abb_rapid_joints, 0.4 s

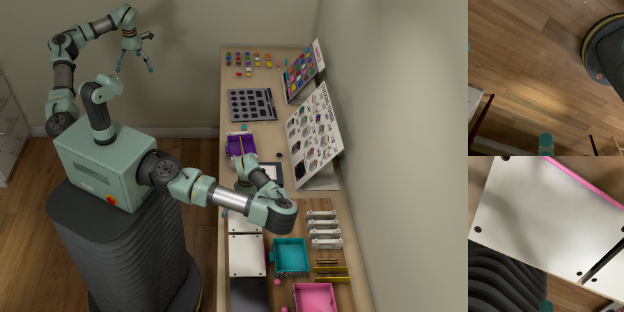R joints 101 88 -121 140 -133 92 -4, 269 -383 79, 0 0 -100, -86 -51 0, 142, tips 0 -95 138, 82 47 139, -82 48 139. L joints 111 43 -99 75 -119 123 -102, 560 328 309, 0 0 -100, 0 -100 0, 142, tips 0 82 147, 71 -41 147, -71 -41 147. Torso joints 350. Base. Camera -588 -769 1391, 60 31 -74, 48 -88 2
T_ROB_R: MoveAbsJ [101.4,87.6,-121.3,139.7,-132.8,91.9,-4.1], vmax, fine, tool0;
T_ROB_R: g_MoveTo 142.1;
T_ROB_R: Set_thumb [0.0,-94.8,138.5];
T_ROB_R: Set_index [81.9,47.2,138.5];
T_ROB_R: Set_middle [-82.0,47.7,138.7];
T_ROB_L: MoveAbsJ [111.4,43.3,-99.2,74.8,-119.4,123.4,-101.5], vmax, fine, tool0;
T_ROB_L: g_MoveTo 142.1;
T_ROB_L: Set_thumb [0.0,82.0,146.6];
T_ROB_L: Set_index [71.1,-41.0,146.5];
T_ROB_L: Set_middle [-71.1,-41.0,146.5];
Set_torso [350.4];
Set_base [0.0,0.0,0.0];

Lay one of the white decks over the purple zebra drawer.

T_ROB_R: MoveAbsJ [96.2,85.8,-123.8,137.8,-135.4,84.5,0.4], vmax, fine, tool0;
T_ROB_R: Set_thumb [0.0,-95.3,139.1];
T_ROB_R: Set_index [82.0,47.2,138.4];
T_ROB_R: Set_middle [-82.0,47.7,138.6];
Set_base [0.1,0.0,0.0];
